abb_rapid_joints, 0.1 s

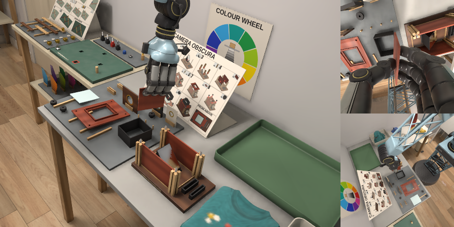R joints 4 34 -11 98 3 59 96, 675 -146 232, -20 -2 -98, -34 -93 9, 0, tips 0 -12 175, 30 8 178, 0 9 177, -30 9 178. Torso joints 530. Camera 55 -749 768, 62 52 -59, 69 -72 10
MoveAbsJ [3.5,34.4,-11.2,98.1,2.8,59.1,95.6], vmax, fine, tool0;
g_MoveTo 0.0;
Set_thumb [0.0,-12.5,175.3];
Set_index [30.3,8.2,177.9];
Set_middle [0.0,8.7,177.4];
Set_ring [-30.3,8.7,177.6];
Set_torso [529.9];

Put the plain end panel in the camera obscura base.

MoveAbsJ [8.3,32.6,-9.2,102.7,-3.2,55.1,82.3], vmax, fine, tool0;
Set_thumb [0.0,14.5,160.4];
Set_index [30.3,-7.0,170.9];
Set_middle [0.0,-4.1,171.5];
Set_ring [-30.3,-5.7,171.0];
